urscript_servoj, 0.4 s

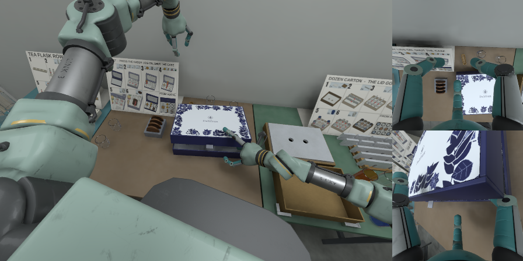R joints 58 36 -95 108 -158 32 26, 483 14 96, 38 70 -60, -29 -53 -80, 117, tips 0 -99 138, 41 28 148, -44 26 147. L joints 103 29 -102 40 -114 90 -61, 735 368 370, 36 9 -93, 68 -71 19, 57, tips 0 37 146, 32 -18 146, -32 -19 146. Torso joints 463. Base. Head 22 52. Camera 97 28 691, 56 23 -80, 37 -93 0
servoj([1.0136, 0.6266, -1.6532, 1.8872, -2.7645, 0.5611, 0.4530]) # right
rq_move(45) # right
set_thumb([0.000, -0.099, 0.138]) # right
set_index([0.041, 0.028, 0.148]) # right
set_middle([-0.044, 0.026, 0.147]) # right
servoj([1.8041, 0.5017, -1.7723, 0.6910, -1.9975, 1.5787, -1.0560]) # left
rq_move(152) # left
set_thumb([0.000, 0.037, 0.146]) # left
set_index([0.032, -0.018, 0.146]) # left
set_middle([-0.032, -0.019, 0.146]) # left
set_torso([0.463])
set_base([0.000, 0.000, 0.0000])
set_head([0.3804, 0.9150])

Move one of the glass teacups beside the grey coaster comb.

servoj([1.0306, 0.5885, -1.6694, 1.8588, -2.7311, 0.5392, 0.4305]) # right
rq_move(44) # right
set_index([0.046, 0.022, 0.145]) # right
servoj([1.8168, 0.5724, -1.7818, 0.7720, -2.0142, 1.5750, -1.0099]) # left
set_thumb([0.000, 0.036, 0.146]) # left
set_index([0.031, -0.018, 0.146]) # left
set_base([0.000, 0.000, -0.0280])
set_head([0.3822, 0.9144])
